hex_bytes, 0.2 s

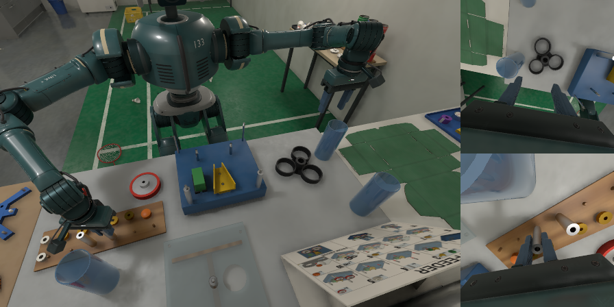R -364 619 227, 0 100 1, -100 0 -1, 18. L 329 401 546, 0 100 0, -97 0 -26, 60. Base. Camera 693, 1 76 65, 100 -1 0

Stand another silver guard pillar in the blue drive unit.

7FE8086E1800800800FFE800800800800800800750800800800
